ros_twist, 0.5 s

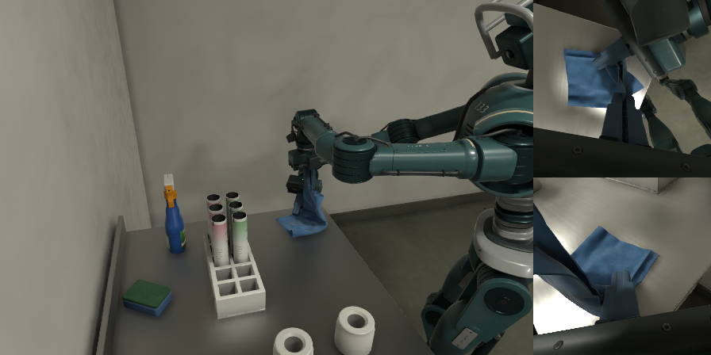R 557 141 21, -12 84 -53, 99 14 0, 0. L 520 132 124, -7 -7 -100, -67 -74 10, 3. Camera 131 1067 668, 45 -77 -46, -86 -50 0

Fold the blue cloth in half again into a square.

right_twist: {linear: {x: -0.003, y: 0.000, z: -0.006}, angular: {x: 0.00, y: 0.00, z: 0.00}}
right_gripper: {position: 0.000}
left_twist: {linear: {x: 0.000, y: 0.000, z: 0.000}, angular: {x: 0.00, y: 0.00, z: 0.00}}
left_gripper: {position: 0.002}
